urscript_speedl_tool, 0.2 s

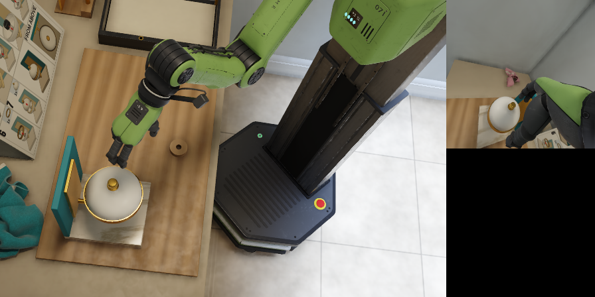R -27 1030 457, 0 100 0, -67 0 -74, 80, tips 15 -1 124, 24 94 125, 6 94 125, -10 41 66. Base. Camera 1357, 14 90 41, 99 -15 0

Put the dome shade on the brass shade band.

halt
